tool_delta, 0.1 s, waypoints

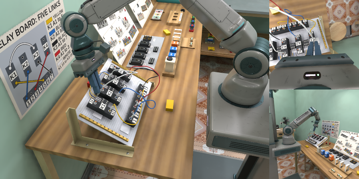R -130 503 613, 23 96 -18, -39 -8 -92, 5. Base. Camera 708, -1 64 77, 100 1 0

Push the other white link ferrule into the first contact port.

R489498520500502500495 B500500500
